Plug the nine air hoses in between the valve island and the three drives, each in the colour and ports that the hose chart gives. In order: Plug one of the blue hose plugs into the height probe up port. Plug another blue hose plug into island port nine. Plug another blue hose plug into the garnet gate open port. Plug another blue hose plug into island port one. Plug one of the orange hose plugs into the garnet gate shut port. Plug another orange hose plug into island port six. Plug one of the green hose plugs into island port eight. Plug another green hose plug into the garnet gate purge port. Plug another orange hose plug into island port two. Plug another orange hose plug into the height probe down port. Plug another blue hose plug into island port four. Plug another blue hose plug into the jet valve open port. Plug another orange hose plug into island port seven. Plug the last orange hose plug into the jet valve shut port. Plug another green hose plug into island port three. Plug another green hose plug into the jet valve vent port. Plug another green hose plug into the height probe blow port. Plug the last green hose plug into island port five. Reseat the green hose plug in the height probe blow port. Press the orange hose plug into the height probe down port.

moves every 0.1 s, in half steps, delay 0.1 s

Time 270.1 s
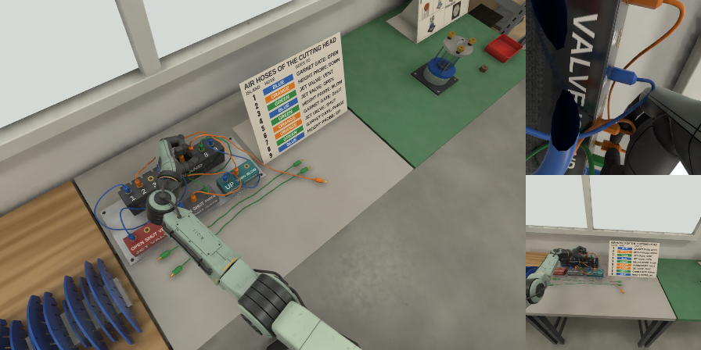C561 R463708387559538572425492566002t522540629i525566631m508554576r487552568e517672271

R501512503t502510496i502491495
R502512501t502511495i502490494
Rt503512494i502488493
Rt503513494i502487492
Rt504514494
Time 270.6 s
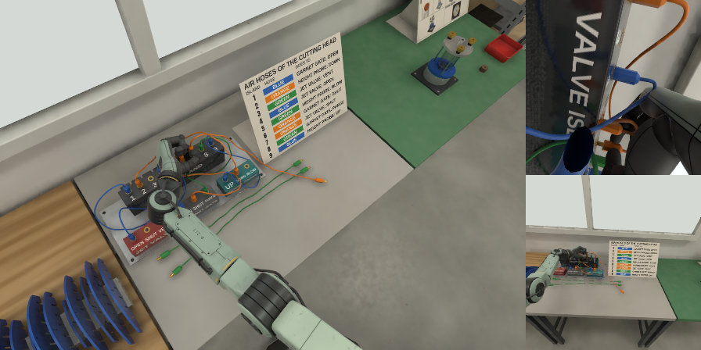C561 R463708388559538572425492566001t521540628i525566631m508554576r487552568e517672272

hold
hold
R499508497
hold
R499508497
R501508496
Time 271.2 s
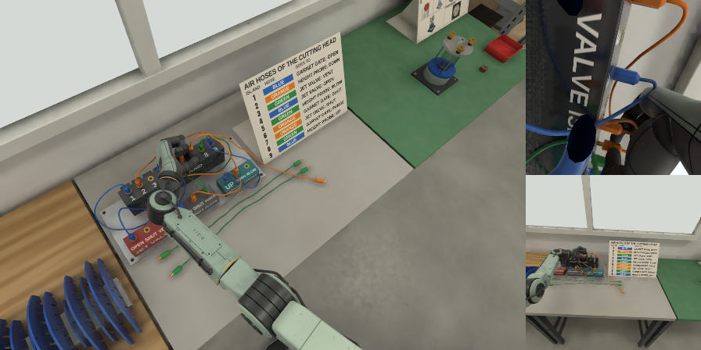C561 R463708387559538572425492566001t521540629i525566631m508554576r487552568e517672271

R499514497
R498516499
R498512499
hold
R500512500
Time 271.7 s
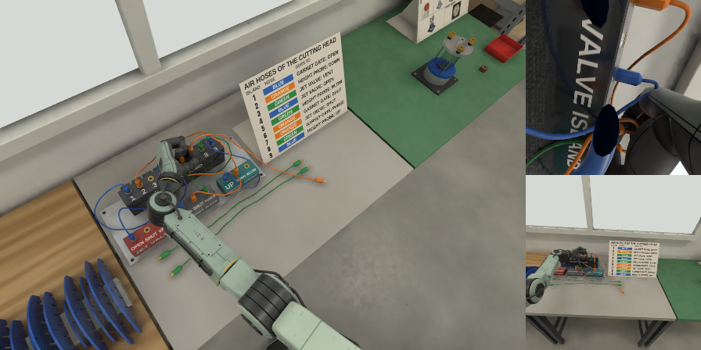C561 R463709387559538572425491566001t521540629i525566631m508554576r487552568e517672271

hold
R500510500t503514494
R500506500t502509496i501493495m500499504r500498503
R500500500t501502499i500503498m500498509r500496508
R501492503t501498500i499508499m500499508r500499509
R501484506t501497500i499509500r500499507
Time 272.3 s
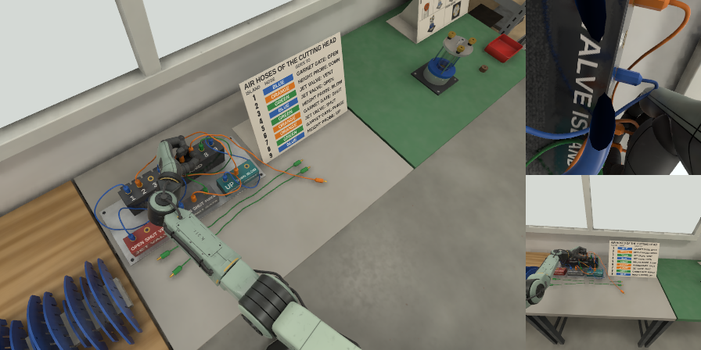C561 R463709387559538572425492566001t522540628i525568630m508552582r487549573e517673271

R503478507m500500503r500500505
R506476506t500498500i500502500m500500503
R507480504
R505484503i500499500m500500503
R502492501t500501500
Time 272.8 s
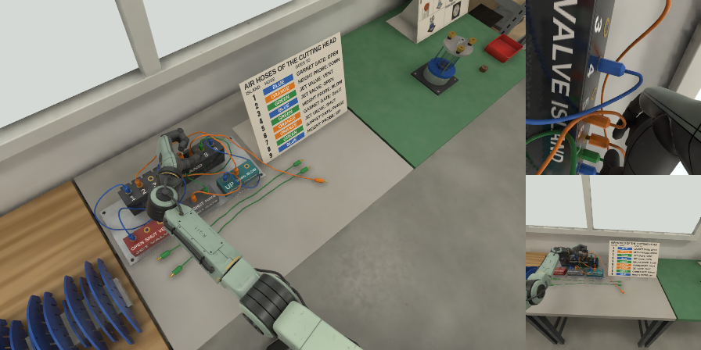C561 R464703389559537572425492566008t522536629i524575630m508553587r487549579e518673271

Rm500500502
Rm500500502
Rm500500501
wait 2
R499500497t500501500i500498500
R501500496t500504500i501495500
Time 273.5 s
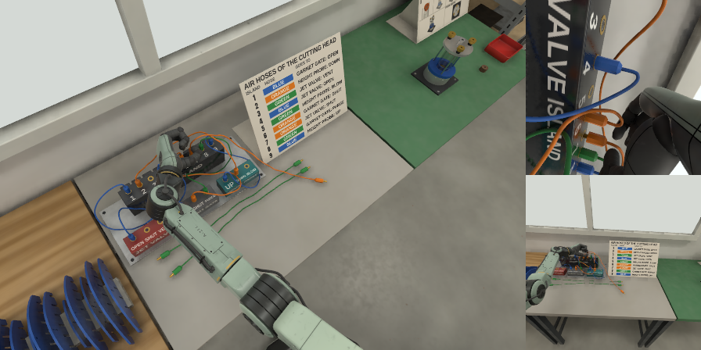C561 R464703389559537572425492566007t523538629i524575631m508552589r487549579e518673271

R501504496
Ri501495500
R500504500t500503500i500496500
R500504500
R501504498t500503500
